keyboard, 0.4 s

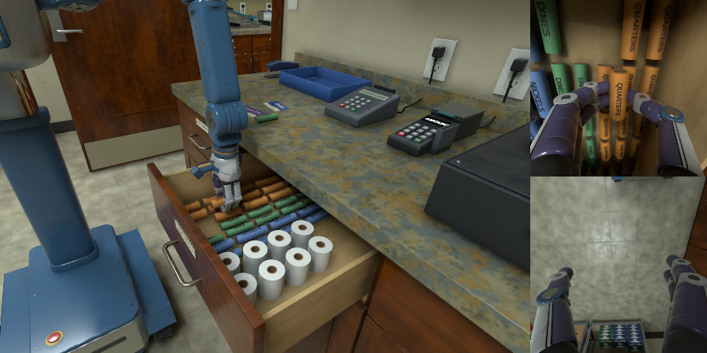R -506 268 97, 0 100 0, 83 0 55, 126, tips 0 -75 146, 12 74 147, -12 74 147. L -94 456 621, -8 99 12, -55 -14 82, 18, tips 0 18 145, 12 -18 146, -12 -18 147. Camera 503, 1 52 85, 100 -3 0

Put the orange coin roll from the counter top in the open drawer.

L> z2 thumb 0 33 17 index 0 -27 11 middle 0 -27 11
